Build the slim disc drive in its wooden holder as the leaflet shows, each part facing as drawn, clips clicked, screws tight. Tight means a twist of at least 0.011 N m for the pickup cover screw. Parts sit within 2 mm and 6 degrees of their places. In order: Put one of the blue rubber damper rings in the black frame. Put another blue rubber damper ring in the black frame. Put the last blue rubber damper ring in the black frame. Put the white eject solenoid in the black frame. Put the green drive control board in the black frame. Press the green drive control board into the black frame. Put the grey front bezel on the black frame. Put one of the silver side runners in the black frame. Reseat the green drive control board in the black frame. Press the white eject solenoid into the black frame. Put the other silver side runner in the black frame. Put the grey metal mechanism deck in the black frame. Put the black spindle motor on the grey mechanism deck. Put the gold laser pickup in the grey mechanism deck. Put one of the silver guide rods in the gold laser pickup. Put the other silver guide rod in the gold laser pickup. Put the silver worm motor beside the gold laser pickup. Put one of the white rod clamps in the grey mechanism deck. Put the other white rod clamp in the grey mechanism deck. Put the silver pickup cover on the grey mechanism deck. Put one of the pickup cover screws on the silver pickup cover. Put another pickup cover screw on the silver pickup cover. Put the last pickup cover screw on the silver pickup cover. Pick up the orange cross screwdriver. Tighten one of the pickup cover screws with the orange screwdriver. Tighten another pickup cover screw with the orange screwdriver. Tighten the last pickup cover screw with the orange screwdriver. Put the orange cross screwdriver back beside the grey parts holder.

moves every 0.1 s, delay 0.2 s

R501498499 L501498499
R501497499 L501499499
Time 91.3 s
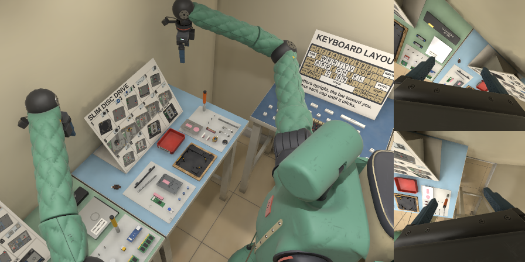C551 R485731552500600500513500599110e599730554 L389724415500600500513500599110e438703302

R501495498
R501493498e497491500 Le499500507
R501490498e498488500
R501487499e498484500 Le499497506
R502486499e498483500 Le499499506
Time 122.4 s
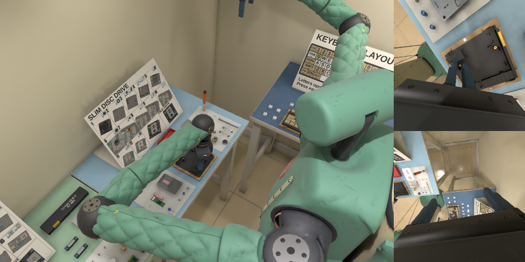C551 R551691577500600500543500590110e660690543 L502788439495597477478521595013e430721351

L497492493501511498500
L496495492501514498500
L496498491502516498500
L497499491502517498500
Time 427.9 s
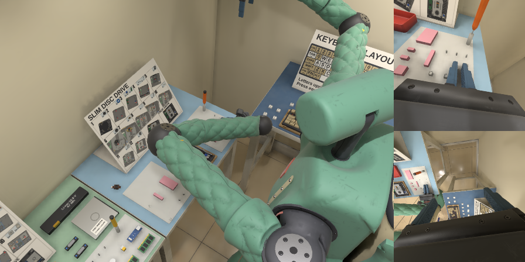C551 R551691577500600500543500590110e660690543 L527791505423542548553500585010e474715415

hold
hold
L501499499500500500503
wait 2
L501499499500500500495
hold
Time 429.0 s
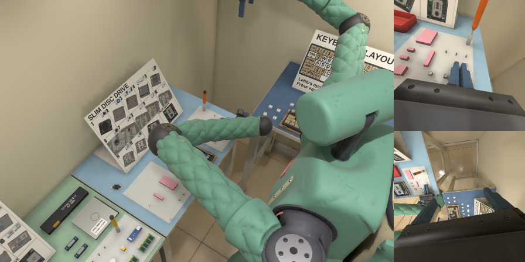C551 R551691577500600500543500590110e660690543 L527791505423542548553500585005e474715415

hold
L500499499500500500504
L500499499500500500504
L500499499500500500504
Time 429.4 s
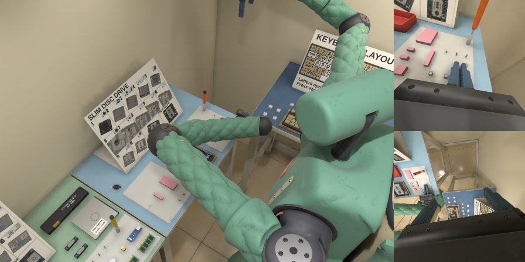C551 R551691577500600500543500590110e660690543 L527791505423542548553500585005e474715415

L500497499
L500494498
L501490498497500496500
L502489498495500492500
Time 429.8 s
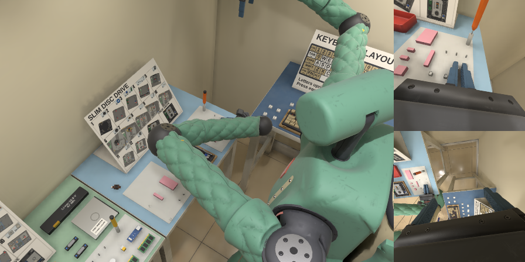C551 R551691577500600500543500590110e660690543 L527790505423542548553500585008e473714415

L501491498497500494503
L500496498499500498503
L501498499500500500495
hold
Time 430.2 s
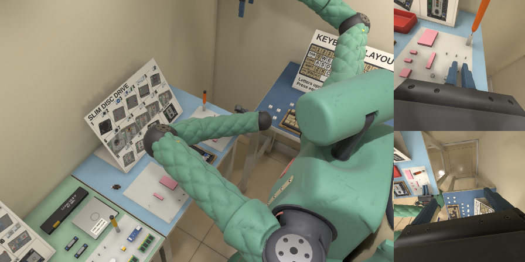C551 R551691577500600500543500590110e660690543 L527788505427550546553500585011e471713413

hold
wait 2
L500498499500500500508
hold
hold
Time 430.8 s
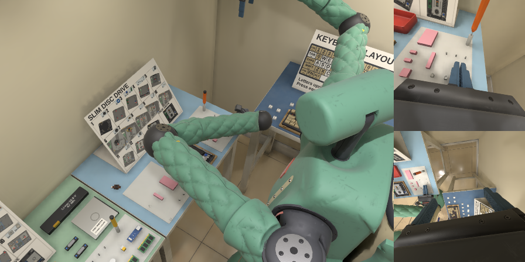C551 R551691577500600500543500590110e660690543 L527788505427550546553500585003e471713413

hold
L500500499
L500503499
L500505499501500501500
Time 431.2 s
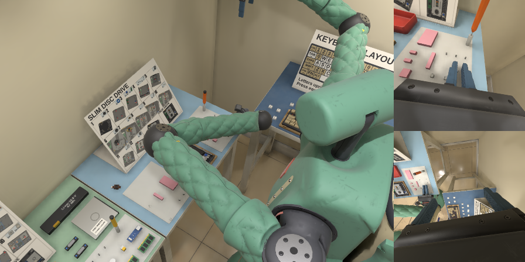C551 R551691577500600500543500590110e660690543 L527788505427550546553500585011e471713413

L500505499
L500505499501500501500
L500504499
L500502499
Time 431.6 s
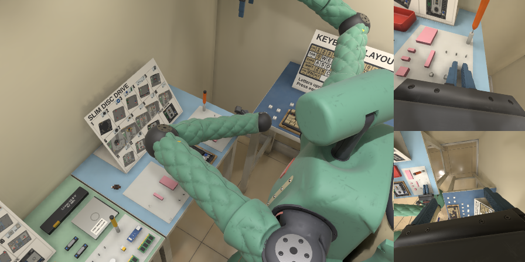C551 R551691577500600500543500590110e660690543 L527790505426549547553500585011e472714414

hold
hold
L500499499
L500499499500500500497
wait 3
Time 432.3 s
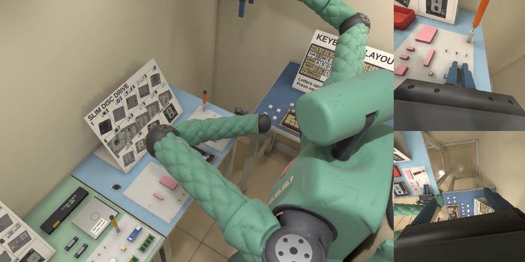C551 R551691577500600500543500590110e660690543 L527791505426548547553500585011e472715414

L501499499500500500494
hold
hold
hold
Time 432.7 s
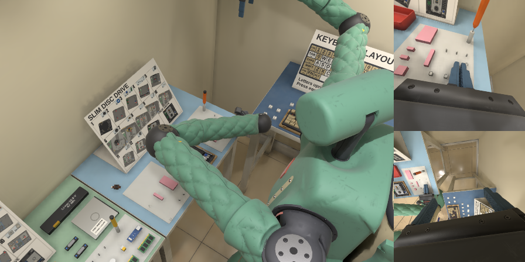C551 R551691577500600500543500590110e660690543 L527791505426548547553500585004e472715414

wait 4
L500496499e501504499
L500493499499500499500
L499490499497500496500
L499490499495500492500
L499491499495500491500
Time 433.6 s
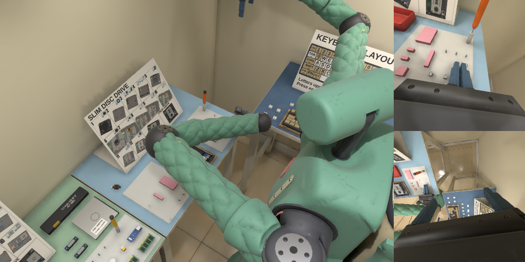C551 R551691577500600500543500590110e660689543 L527790505426549546553500585004e472715413

L500495499496500492500
L501497499497500495500
hold
hold
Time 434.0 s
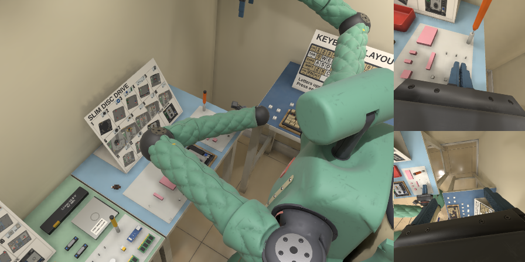C551 R551691577500600500543500590110e660689543 L526787505433561542553500585004e467714410

hold
hold
hold
L500499498
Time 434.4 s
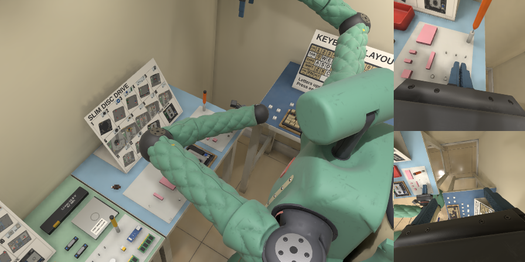C551 R551691577500600500543500590110e660689543 L527787505433562542553500585004e467714410

hold
L500499498
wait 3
L500497497499500499500
L499496493498500497500
L497494488496500494500
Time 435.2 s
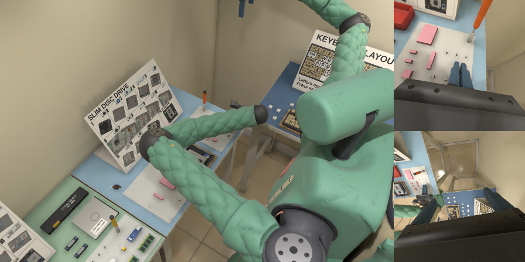C551 R551691577500600500543500590110e660689543 L527787505433562542553500585004e467714410

L495494483495500491500e484507484
L494493477493500488500e480509479
L493494474492500487500e479509476
L492494472491500487500e478508474
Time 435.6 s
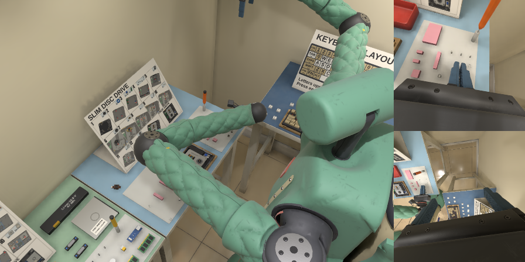C551 R551691577500600500543500590110e660690543 L525786500440571538553500585004e460716403

L492496470491500487500e479510473
L491497468491500486500e478511470
L490497468491500486500e479511469
L489498467491500487500e480512469
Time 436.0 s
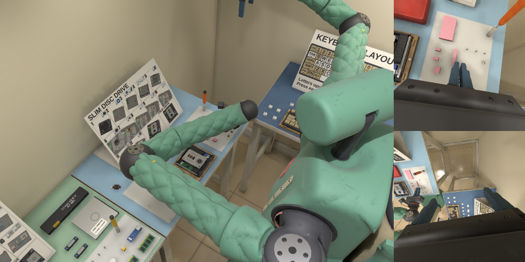C551 R551691577500600500543500590110e660690543 L522784488456585528554500584004e450719390

L490499468492500487500e482512469
L489500468492500487500e483512468
L489499468491499487500e485511468
L488500467491500487500
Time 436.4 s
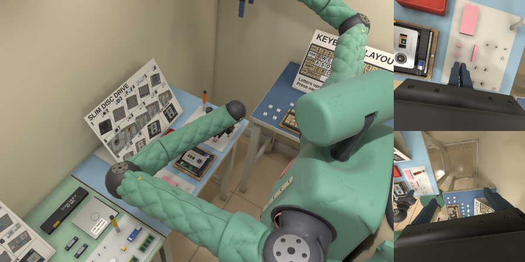C551 R551691577500600500543500590110e660690543 L518784475473595518554499584004e441723376

L488500468492500487500
L487501468493500488500
L487501470493500490500
L489503475494500492500
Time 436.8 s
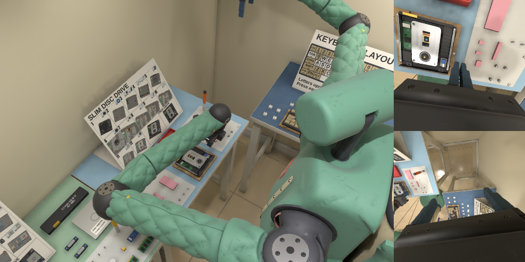C551 R551691577500600500543500590110e660690543 L512784462491599506553499585004e435727360

L491504480496500495500
L494504486498500497500
L496503492
L498503496
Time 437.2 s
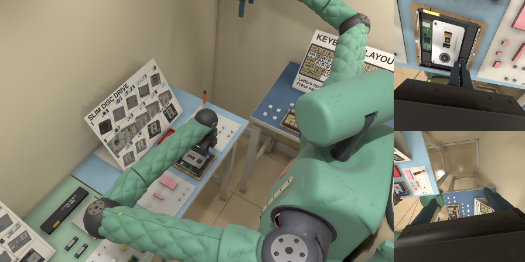C551 R551691577500600500543500590110e660690543 L508786452502600499554500584004e432729351

hold
hold
L500499499
hold
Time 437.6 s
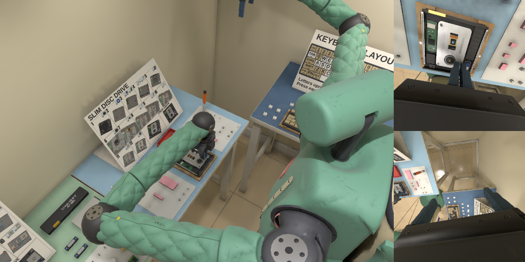C551 R551691577500600500543500590110e660690543 L507787451502600499554500584004e431729349

hold
L501500499
L502501499
L502501499
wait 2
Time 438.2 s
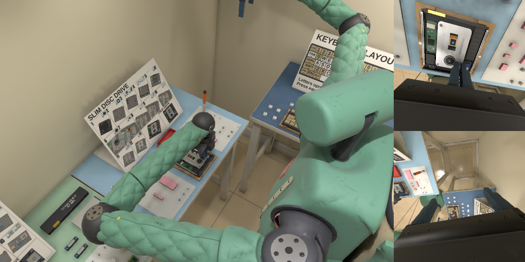C551 R551691577500600500543500590110e660690543 L507788451502600499554500584004e432730350

hold
L501500498
hold
hold
hold
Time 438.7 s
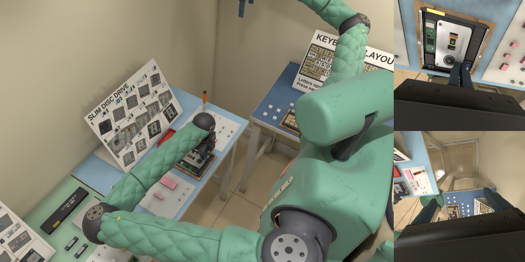C551 R551691577500600500543500590110e660690543 L507789451502600499554500584004e432730350

hold
L501500499
hold
hold
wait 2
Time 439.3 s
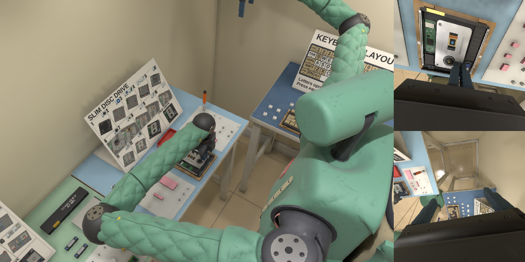C551 R551691577500600500543500590110e660690543 L507789451502600499554500584004e432730350

L501499499500500500514
L501499499500500500505
hold
hold
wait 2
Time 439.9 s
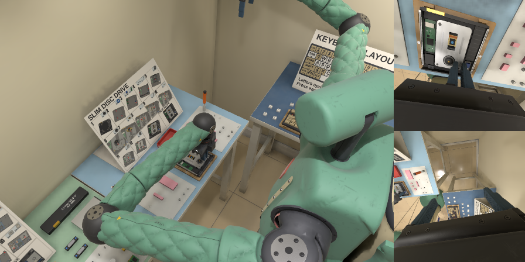C551 R551691577500600500543500590110e660690543 L507789451502600499554500584008e432730350

L500498499
L500496499
L499492500501500501507
L498489501501500502500
L498487502501500502516
L498488502
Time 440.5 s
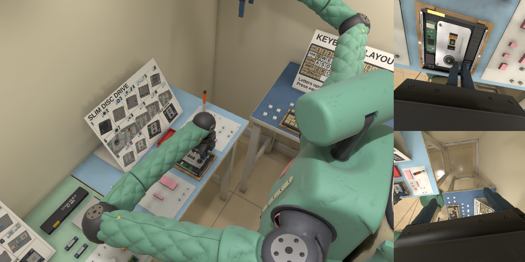C551 R551691577500600500543500590110e660690543 L507787451501600499554500584015e431728350

L499491501
hold
hold
hold
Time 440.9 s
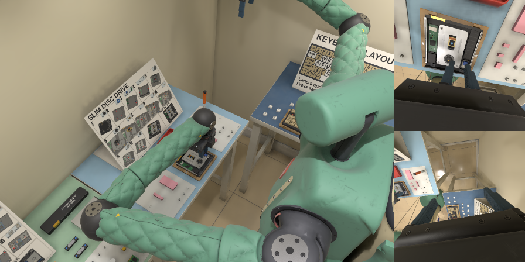C551 R551691577500600500543500590110e660690543 L506783452500600500554500584024e431726351

L501498501501498500500
L501498504500495500505
L501497509500491500500e506507511
L501496513500488500500e507508513
L501494516500484500500
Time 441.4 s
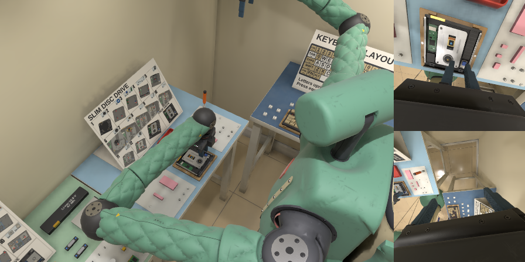C551 R551691577500600500543500590110e660690543 L506783454500600500549500587029e432727353

L500492518500482501500
L501493519501481501500
L501494519501481500500
L502494519500481500505
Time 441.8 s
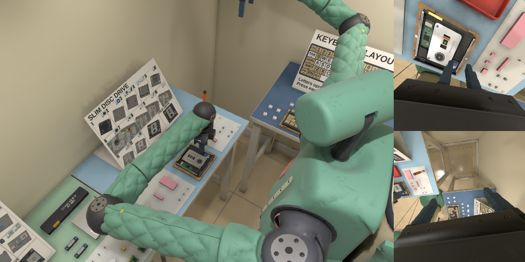C551 R551691577500600500543500590110e660690543 L506781461500600499528501596029e435729359

L501494519500480500503
L502494519500481500500
L501494520501481500500
L500494519501481500500
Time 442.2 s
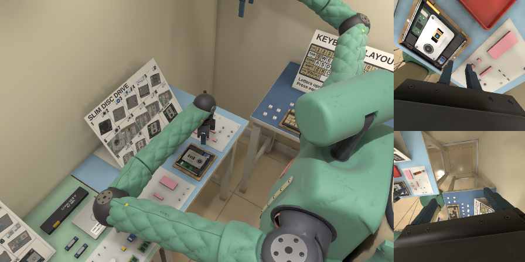C551 R551691577500600500543500590110e660690543 L507779470500600500500500600033e438730365

L500495518500481500500e512507517
L501496518500482501500e513508518
L502497519501481501500
L501497518501481501505
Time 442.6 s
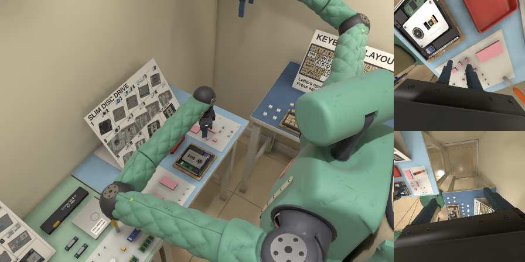C551 R551691577500600500543500590110e660690543 L507778477500600500476501597032e441732369

L500497518500481500500
L501498517500482500500
L502498518501481500500
L501498518501481501497
